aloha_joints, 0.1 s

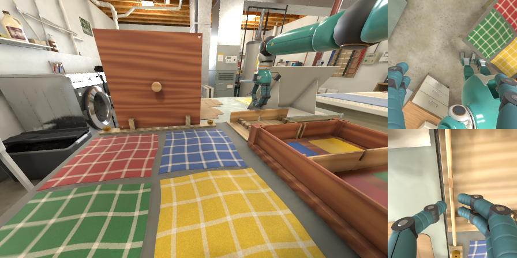R joints 41 81 -21 42 -99 91 4, 383 -726 101, 0 0 -100, -80 60 0, 16, tips 0 -17 145, 12 16 146, -12 16 146. L joints 3 147 39 82 -34 110 -61, 333 286 526, 0 0 -100, 0 -100 0, 126, tips 0 75 145, 12 -74 147, -12 -74 147. Torso joints 469. Base. Head -46 25. Camera 172 -66 252, 63 -65 -42, -72 -70 0
[0.048, 2.562, 0.685, 1.431, -0.586, 1.913, -1.066, 1.00, 0.000, 0.075, 0.145, 0.012, -0.074, 0.147, -0.012, -0.074, 0.147, 0.723, 1.421, -0.360, 0.736, -1.736, 1.584, 0.074, 0.13, 0.000, -0.017, 0.145, 0.012, 0.016, 0.146, -0.012, 0.016, 0.146, 0.469, 0.000, 0.000, 0.000, -0.801, 0.435]

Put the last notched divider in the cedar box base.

[0.048, 2.562, 0.685, 1.431, -0.586, 1.913, -1.065, 1.00, 0.000, 0.075, 0.145, 0.012, -0.074, 0.147, -0.012, -0.074, 0.147, 0.729, 1.414, -0.364, 0.727, -1.740, 1.579, 0.071, 0.13, 0.000, -0.017, 0.145, 0.012, 0.016, 0.146, -0.012, 0.016, 0.146, 0.469, 0.000, 0.000, 0.000, -0.799, 0.435]
